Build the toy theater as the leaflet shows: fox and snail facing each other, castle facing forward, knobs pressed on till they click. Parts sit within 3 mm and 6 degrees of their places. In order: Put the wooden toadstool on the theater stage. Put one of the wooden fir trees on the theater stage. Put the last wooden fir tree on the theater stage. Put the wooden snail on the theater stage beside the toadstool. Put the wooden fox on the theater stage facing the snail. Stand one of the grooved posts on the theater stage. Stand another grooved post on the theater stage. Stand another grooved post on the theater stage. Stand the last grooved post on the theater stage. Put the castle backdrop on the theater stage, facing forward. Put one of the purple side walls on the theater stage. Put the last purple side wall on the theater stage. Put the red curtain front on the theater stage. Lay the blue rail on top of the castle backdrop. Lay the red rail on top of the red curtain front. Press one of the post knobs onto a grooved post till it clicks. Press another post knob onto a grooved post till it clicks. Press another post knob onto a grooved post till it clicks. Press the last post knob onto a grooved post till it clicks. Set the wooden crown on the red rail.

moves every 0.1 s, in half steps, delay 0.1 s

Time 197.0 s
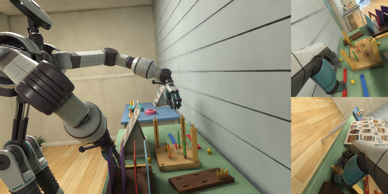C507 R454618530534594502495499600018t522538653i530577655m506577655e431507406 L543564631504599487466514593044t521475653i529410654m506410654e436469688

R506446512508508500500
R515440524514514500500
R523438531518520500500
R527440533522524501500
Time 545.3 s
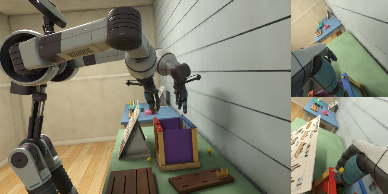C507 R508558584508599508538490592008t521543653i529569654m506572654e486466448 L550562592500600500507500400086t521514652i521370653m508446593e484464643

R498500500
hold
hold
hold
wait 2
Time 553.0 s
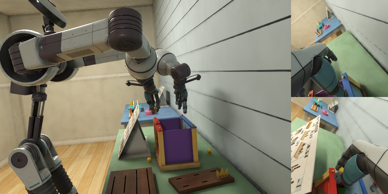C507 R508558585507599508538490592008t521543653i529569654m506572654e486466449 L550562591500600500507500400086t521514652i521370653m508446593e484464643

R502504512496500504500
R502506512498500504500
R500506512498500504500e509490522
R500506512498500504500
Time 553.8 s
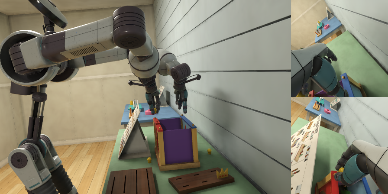C507 R508561589501600504538496592008t521543653i529569654m506572654e489463456 L550562592500600500507500400086t521514652i521370653m508446593e485464643

R500510504498500502500
R500512502
R498512502
R498512502
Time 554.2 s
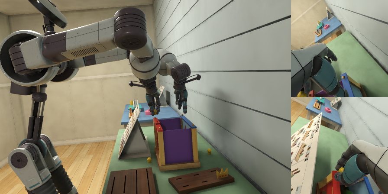C507 R507563590500600503538497592008t521543653i529569654m506572654e490464458 L550562592500600500507500400086t521514652i521370653m508446593e485464643

R500510502
R500506500
hold
hold
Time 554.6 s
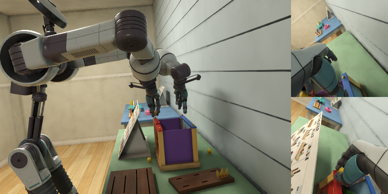C507 R507565590500600503538497592008t521543653i529569654m506572654e490466459 L550562592500600500507500400086t521514652i521370653m508446593e485464643

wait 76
R500502500
R500504502
R498506502
R500506500
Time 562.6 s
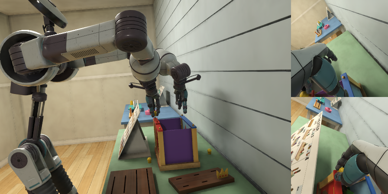C507 R507565590500600503538497592008t521543653i529569654m506572654e490466459 L550562592500600500507500400086t521514652i521370653m508446593e485464643

R500506500
R500504500
R500504502
R500504500
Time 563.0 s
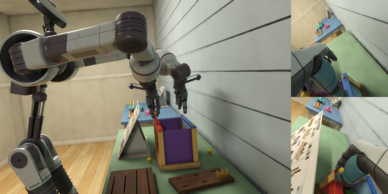C507 R507566590500600503538497592008t521543653i529569654m506572654e490467459 L550562591500600500507500400086t521514652i521370653m508446593e485464643

R500506500
R500506500
hold
R500504500
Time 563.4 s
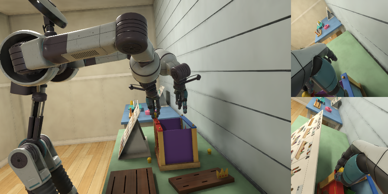C507 R507567591500600503538497592008t521543653i529569654m506572654e490468459 L550562592500600500507500400086t521514652i521370653m508446593e485464643

R500504500
R500504500
R500502500
R500504500
hold
R500500500
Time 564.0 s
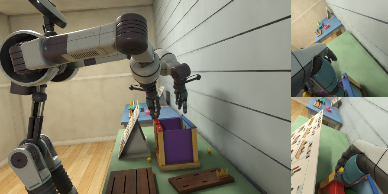C507 R507568591500600503538497592008t521543653i529569654m506572654e490469459 L550562592500600500507500400086t521514652i521370653m508446593e485464643

hold
hold
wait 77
Rt499503499m500498499
Rt500501500i500499500m500499500
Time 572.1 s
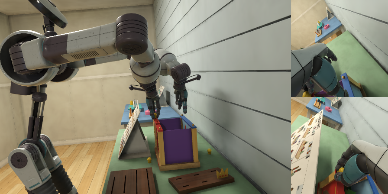C507 R507568591500600503538497592008t521543653i529569654m506572654e490469459 L550562592500600500507500400086t521514652i521370653m508446593e485464643

Rt500499500i500501500m500501500
hold
Rt500499500i500502500m500501500
Rt500499500i500502500m500501500
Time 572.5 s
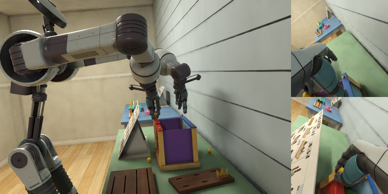C507 R507568591500600503538497592010t521541653i530570654m505574654e490469459 L550562592500600500507500400086t521514652i521370653m508446593e485464643

Rt500495500i500505500m500504500
Rt500491500i500509501m500508500
Rt500491500i500509501m500506500
Rt500493500
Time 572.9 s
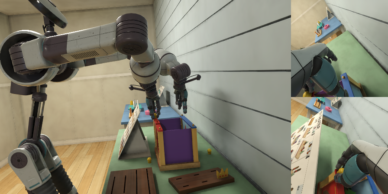C507 R507568591500600503538497592019t521537653i530575654m505578654e490469459 L550562592500600500507500400086t521514652i521370653m508446593e485464643

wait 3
Rt501500500
Rt501501500
Rt501502500
R500498500t500502500
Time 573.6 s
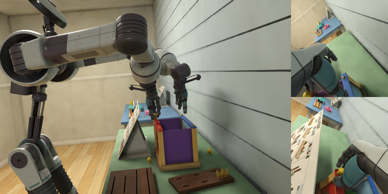C507 R507568591500600503538497592029t522531653i530581655m505581654e490469459 L550562592500600500507500400086t521514652i521370653m508446593e485464643

Rt500502500
R500496500t500502500
hold
hold
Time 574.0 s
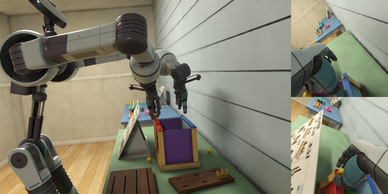C507 R507567591500600503538497592027t522534653i530581655m505581654e490469459 L550562592500600500507500400086t521514652i521370653m508446593e485464643

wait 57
R500496500
R498490500
R498488500
R498488500
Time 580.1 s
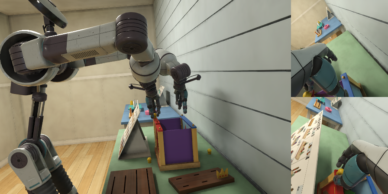C507 R507566591500600503538497592026t522534653i530581655m505581654e490468459 L550562592500600500507500400086t521514652i521370653m508446593e485464643

R500488500
R500488500
R500488500
R500488500
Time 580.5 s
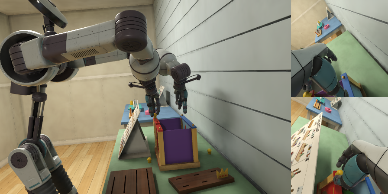C507 R507564590500600503538497592026t522534653i530581655m505581654e490466458 L550562592500600500507500400086t521514652i521370653m508446593e485464643

R502488498496500500500
R502490496494500500500
R500490498494502500500
R500496498
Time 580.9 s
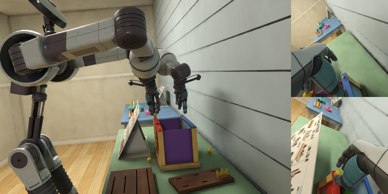C507 R507561590500600501538499592026t522534653i530581655m505581654e490464459 L550562591500600500507500400086t521514652i521370653m508446593e485464643

R500498498498500500500
hold
hold
hold
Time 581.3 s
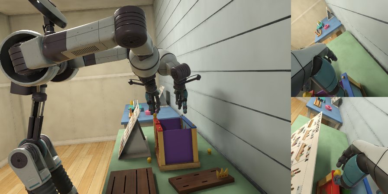C507 R507561589500600500539500592026t522534653i530581655m505581654e490462460 L550562591500600500507500400086t521514652i521370653m508446593e485465643

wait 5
Rt499501500i500497500m500498500
Rt499504500i500494500m500495500
Ri500494500
Rt500504500i500494500m500495500
Rt500504500i500494500m500495500
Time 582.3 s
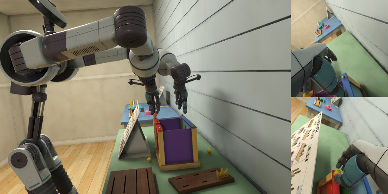C507 R507561590500600500539500592019t521537653i530576655m505577654e490462460 L550562592500600500507500400086t521514652i521370653m508446593e485464643

Rt500504500i500494500m500495500
Rt500504500i500493499m500495500
Rt500504500i500494499m500495500
Rt500504500i500496500m500495500
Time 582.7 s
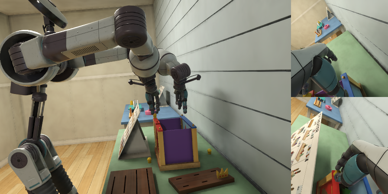C507 R507561590500600500539500592008t521542653i530568655m505571655e490462460 L550562592500600500507500400086t521514652i521370653m508446593e485464643

Rt500504500m500495500
Rt500504500
Rt500504500
Rt500504500
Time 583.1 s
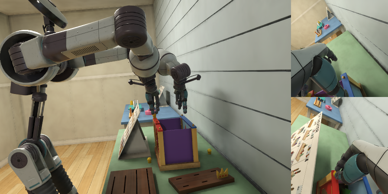C507 R507561590500600500539500592000t522546653i530565655m505565655e490462460 L550562592500600500507500400086t521514652i521370653m508446593e485464643

Rt500501499i500498499m500499499
Rt501508497i500493497m501497498
Rt502518493i500487495m501494497
Rt503526489i499483492m501492496
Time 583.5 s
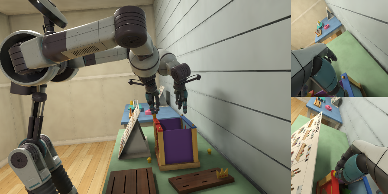C507 R507561590500600500539500592000t522549653i530564654m506564654e490462460 L550562592500600500507500400086t521514652i521370653m508446593e485464643

Ri499481492m500492497
Rt504524490i499482492m500494497
Rt505525489
Rt505523491i502483492m501496498
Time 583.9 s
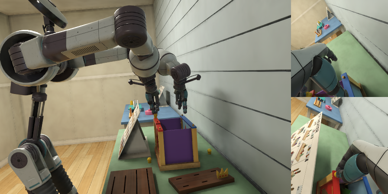C507 R507561590500600500539500592000t520552652i527564654m505559652e490462460 L550562592500600500507500400086t521514652i521370653m508446593e485464643

Rt503521491
Rt504521491m501495497
Ri496484493
Ri497483492
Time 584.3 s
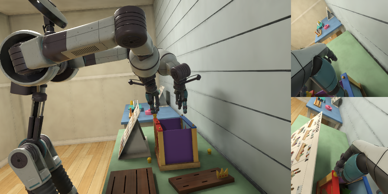C507 R507561590500600500539500592000t520555651i532562654m506561653e490462460 L550562592500600500507500400086t521514652i521370653m508446593e485464643

hold
Rt506521490i501481491
hold
hold
